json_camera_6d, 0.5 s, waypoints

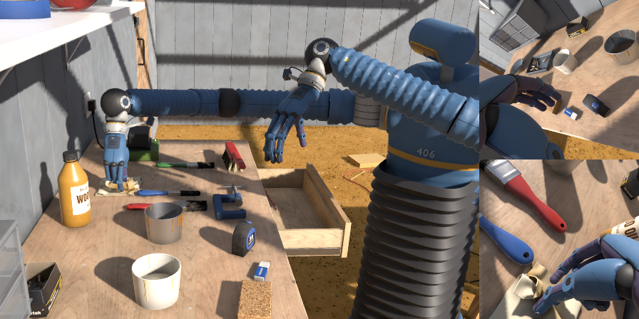R -346 68 1371, -4 82 57, 4 58 -82, 16, tips 16 19 144, 15 65 142, 6 36 74, -9 32 70. L 115 -24 1102, -3 94 35, 64 -25 73, 116, tips 15 27 139, 23 -111 142, 6 -111 142, -10 -112 137. Camera 742, 3 -94 -35
{"right": {"position": [-0.346, 0.068, 1.371], "rotation": [0.998, 0.014, 0.055, 0.037, 0.576, -0.817], "gripper": 0.016, "thumb": [0.016, 0.019, 0.144], "index": [0.015, 0.065, 0.142], "middle": [0.006, 0.036, 0.074], "ring": [-0.009, 0.032, 0.070]}, "left": {"position": [0.115, -0.024, 1.102], "rotation": [-0.768, -0.245, 0.591, 0.639, -0.249, 0.728], "gripper": 0.116, "thumb": [0.015, 0.027, 0.139], "index": [0.023, -0.111, 0.142], "middle": [0.006, -0.111, 0.142], "ring": [-0.010, -0.112, 0.137]}}

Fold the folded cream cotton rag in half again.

{"right": {"position": [-0.347, 0.043, 1.365], "rotation": [0.999, 0.017, 0.052, 0.033, 0.568, -0.822], "gripper": 0.021, "thumb": [0.015, 0.015, 0.145], "index": [0.015, 0.068, 0.142], "middle": [0.006, 0.036, 0.078], "ring": [-0.009, 0.032, 0.070]}, "left": {"position": [0.115, -0.024, 1.102], "rotation": [-0.768, -0.245, 0.592, 0.640, -0.248, 0.728], "gripper": 0.116, "thumb": [0.015, 0.027, 0.139], "index": [0.023, -0.111, 0.142], "middle": [0.006, -0.111, 0.142], "ring": [-0.010, -0.112, 0.137]}}
